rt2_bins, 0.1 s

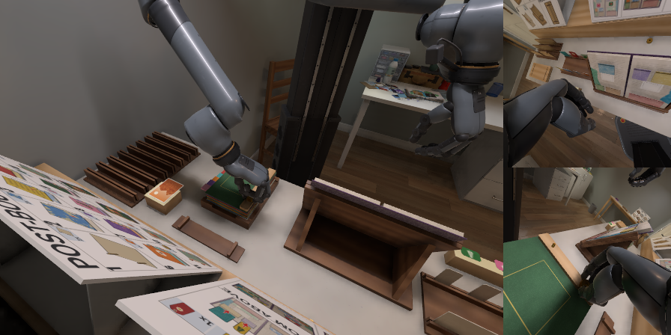R 268 -267 78, 0 1 -100, 24 97 1, 14, tips 17 33 123, 25 64 125, 6 61 124, -13 40 61. L 306 85 271, -44 -8 -90, -83 -34 44, 10, tips 17 -33 124, 25 -60 124, 6 -61 125, -14 -61 121. Base. Camera 677 -337 513, -76 12 -64, 9 99 8

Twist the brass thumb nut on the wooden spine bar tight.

0 128 128 128 128 128 116 255 128 128 128 128 128 128 128 128 128 128 128 128 128 128 128 128 128 128 227 128 128 128 128 128 128 128 128 128 128 128 128 128 128 128
